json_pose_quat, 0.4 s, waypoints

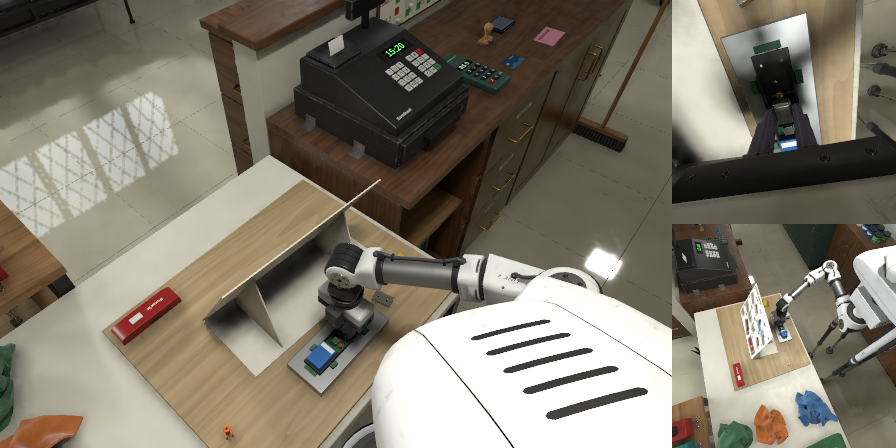R 535 -270 68, 0 0 -100, -100 0 0, 23. Base. Camera 202 131 1004, 44 -49 -75, -75 -66 0
{"arm": {"position": [0.535, -0.270, 0.068], "rotation": [0.001, 0.706, -0.708, -0.001], "gripper": 0.023}, "base": [0.000, 0.000, 0.000]}

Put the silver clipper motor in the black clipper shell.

{"arm": {"position": [0.537, -0.272, 0.064], "gripper": 0.000}}
